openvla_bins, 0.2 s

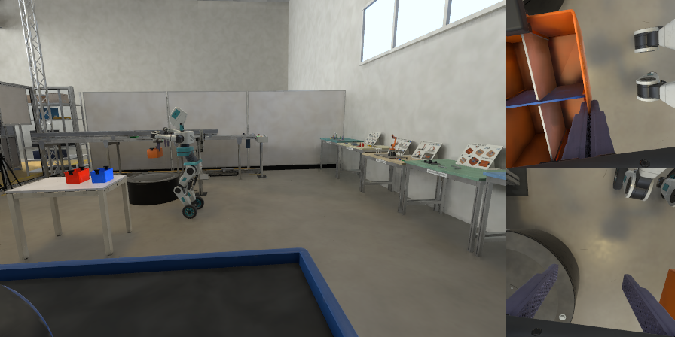R -1343 -351 4088, 1 98 18, -3 18 -98, 100. L -1356 -255 3776, 2 98 19, 100 -1 -5, 2. Base. Camera 596, -1 -98 -19

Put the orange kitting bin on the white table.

128 128 128 128 128 128 199 128 128 128 128 128 128 0 179 129 133
